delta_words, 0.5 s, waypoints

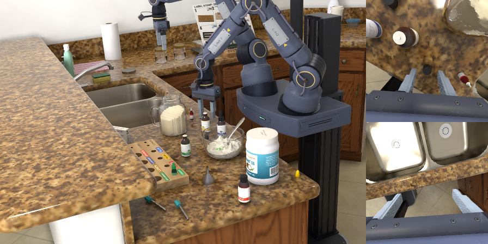R -139 492 2286, 0 100 0, -24 0 97, 110. L 50 690 1818, 0 100 0, -80 0 60, 45. Base. Camera 732, -3 37 93, 100 7 0

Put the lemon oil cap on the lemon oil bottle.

R right 0 L left 1 down 25 away 1 B500500500
